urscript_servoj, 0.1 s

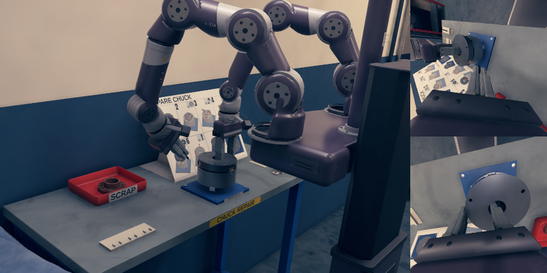R joints -27 28 42 90 0 20 26, 383 -25 115, 0 0 -100, -3 100 0, 52. L joints 27 33 34 99 54 52 -74, 374 188 172, 2 -71 -71, -2 71 -71, 4. Torso joints 857. Base. Camera -486 1050 616, 64 -71 -30, -73 -68 7
servoj([-0.4709, 0.4877, 0.7387, 1.5689, -0.0017, 0.3466, 0.4462]) # right
rq_move(113) # right
servoj([0.4693, 0.5719, 0.5884, 1.7337, 0.9373, 0.9132, -1.2853]) # left
rq_move(243) # left
set_torso([0.857])
set_base([0.000, 0.000, 0.0000])

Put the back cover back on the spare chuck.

servoj([-0.4631, 0.4818, 0.7413, 1.5739, 0.0327, 0.3394, 0.4059]) # right
rq_move(222) # right
servoj([0.4698, 0.5715, 0.5895, 1.7345, 0.9381, 0.9125, -1.2875]) # left
rq_move(254) # left
